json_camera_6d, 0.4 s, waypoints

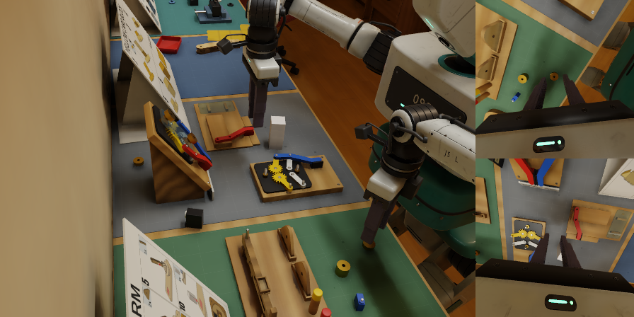R 43 -98 1022, -4 77 63, -24 -62 75, 30. L 276 143 861, -5 77 63, 66 -45 60, 44. Base. Camera 700, 5 -77 -64
{"right": {"position": [0.043, -0.098, 1.022], "rotation": [-0.970, 0.125, -0.206, -0.238, -0.623, 0.745], "gripper": 0.030}, "left": {"position": [0.276, 0.143, 0.861], "rotation": [-0.750, -0.449, 0.487, 0.660, -0.450, 0.602], "gripper": 0.044}, "base": [0.000, 0.000, 0.000]}

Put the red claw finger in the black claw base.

{"right": {"position": [-0.017, -0.104, 1.056], "rotation": [-0.945, 0.176, -0.277, -0.325, -0.615, 0.719], "gripper": 0.030}, "left": {"position": [0.277, 0.144, 0.861], "rotation": [-0.752, -0.445, 0.487, 0.658, -0.457, 0.599], "gripper": 0.044}, "base": [0.000, 0.000, 0.000]}
